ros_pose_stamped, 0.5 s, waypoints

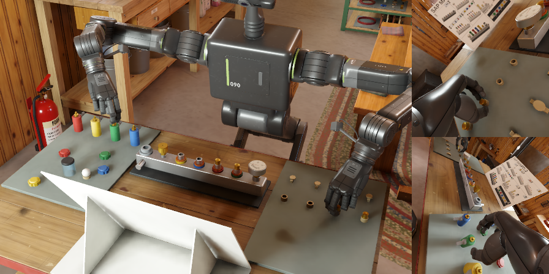R 435 -328 99, 0 1 -100, 65 76 1, 43, tips 15 18 124, 24 75 125, 6 75 125, -10 40 66, -22 39 59. L 515 386 33, 0 0 -100, -92 38 0, 20, tips 15 -28 125, 24 -63 125, 6 -63 125, -10 -40 66, -21 -39 60. Base. Camera 1540 442 896, -77 -32 -56, -38 92 0
right_pose: {position: {x: 0.4352, y: -0.3276, z: 0.0990}, orientation: {x: -0.345, y: -0.939, z: -0.003, w: 0.001}}
right_gripper: {position: 0.0427}
right_thumb: {thumb_x: 0.0150, thumb_y: 0.0176, thumb_z: 0.1238}
right_index: {index_x: 0.0236, index_y: 0.0752, index_z: 0.1250}
right_middle: {middle_x: 0.0058, middle_y: 0.0755, middle_z: 0.1251}
right_ring: {ring_x: -0.0099, ring_y: 0.0404, ring_z: 0.0661}
right_little: {little_x: -0.0215, little_y: 0.0388, little_z: 0.0594}
left_pose: {position: {x: 0.5149, y: 0.3864, z: 0.0330}, orientation: {x: -0.557, y: 0.831, z: 0.001, w: 0.001}}
left_gripper: {position: 0.0204}
left_thumb: {thumb_x: 0.0153, thumb_y: -0.0277, thumb_z: 0.1246}
left_index: {index_x: 0.0238, index_y: -0.0629, index_z: 0.1255}
left_middle: {middle_x: 0.0064, middle_y: -0.0632, middle_z: 0.1253}
left_ring: {ring_x: -0.0097, ring_y: -0.0405, ring_z: 0.0659}
left_little: {little_x: -0.0214, little_y: -0.0394, little_z: 0.0597}
base: {forward: 0.0000, left: 0.0000, turn_left: 0.000}

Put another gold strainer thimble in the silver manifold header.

right_pose: {position: {x: 0.4352, y: -0.3275, z: 0.0990}, orientation: {x: -0.345, y: -0.939, z: -0.003, w: 0.001}}
right_thumb: {thumb_x: 0.0153, thumb_y: 0.0170, thumb_z: 0.1238}
right_index: {index_x: 0.0235, index_y: 0.0753, index_z: 0.1250}
right_middle: {middle_x: 0.0058, middle_y: 0.0754, middle_z: 0.1252}
right_little: {little_x: -0.0213, little_y: 0.0387, little_z: 0.0594}
left_pose: {position: {x: 0.5150, y: 0.3864, z: 0.0331}, orientation: {x: -0.557, y: 0.831, z: 0.001, w: 0.001}}
left_gripper: {position: 0.0000}
left_thumb: {thumb_x: 0.0154, thumb_y: -0.0368, thumb_z: 0.1246}
left_index: {index_x: 0.0238, index_y: -0.0522, index_z: 0.1256}
left_middle: {middle_x: 0.0064, middle_y: -0.0533, middle_z: 0.1253}
left_ring: {ring_x: -0.0097, ring_y: -0.0405, ring_z: 0.0656}
left_little: {little_x: -0.0210, little_y: -0.0394, little_z: 0.0594}
